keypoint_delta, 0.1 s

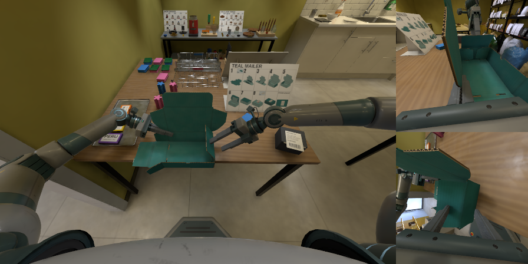R 95 517 352, -71 71 1, 71 71 0, 77. L -145 552 449, 91 42 -5, -1 -10 -99, 3. Base. Head 0 50. Camera 1400, 0 77 64, 100 0 0

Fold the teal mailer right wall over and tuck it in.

R483509500497496500503503500 L501500500500501504500500495 B500500500
